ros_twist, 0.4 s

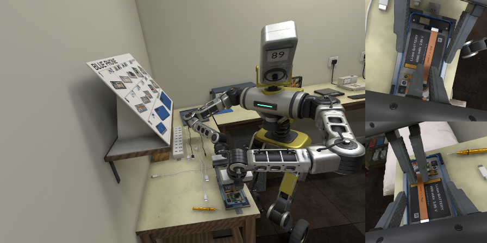R 447 32 33, 50 66 -56, 80 -60 0, 68. L 464 68 39, -22 -30 -93, -80 60 0, 11. Base. Camera 899 425 612, -51 -75 -41, -77 62 -17

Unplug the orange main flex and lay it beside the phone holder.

right_twist: {linear: {x: 0.000, y: 0.000, z: 0.000}, angular: {x: 0.00, y: 0.00, z: 0.00}}
right_gripper: {position: 0.068}
left_twist: {linear: {x: 0.042, y: 0.033, z: 0.097}, angular: {x: 0.00, y: 0.00, z: 0.00}}
left_gripper: {position: 0.009}
cmd_vel: {linear: {x: 0.000, y: 0.000}, angular: {z: 0.000}}
